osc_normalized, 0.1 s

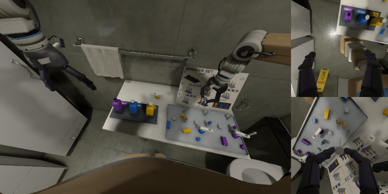R 418 -368 229, 0 0 -100, 92 40 0, 22, tips 0 -20 146, 0 19 147. L 342 256 426, 0 0 -100, 0 -100 0, 126, tips 0 75 146, 0 -74 147. Base. Camera 91 -4 686, 61 -2 -79, -3 -100 0

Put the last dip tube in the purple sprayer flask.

[-0.001, -0.009, -0.003, 0.004, -0.001, 0.000, 0.88, 0.000, 0.000, 0.000, 0.000, 0.000, 0.000, -0.001, -0.011, 0.002, 0.000, 0.000, 0.000, -1.00, 0.000, 0.000, 0.000, 0.000, 0.000, 0.000, 0.014, 0.034, 0.035]
